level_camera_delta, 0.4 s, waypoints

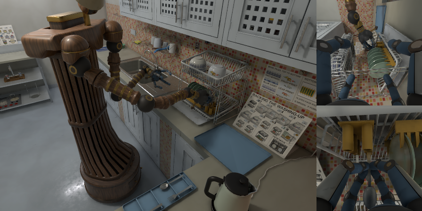R 428 840 1390, 74 50 46, -5 -63 77, 8, tips 0 -12 178, 13 0 177, 2 15 178, -15 -2 178. L 63 770 1616, 68 10 -72, -56 70 -43, 129, tips 0 74 179, 74 0 179, 0 -75 179, -74 0 179. Base. Camera 980, 0 54 84, 100 0 0

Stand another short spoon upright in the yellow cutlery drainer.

R497514496498500504492t500500500i498500499m497496498r504502498 L500500500500500500501t500500500i501500500m500500500r499500500 B500500500
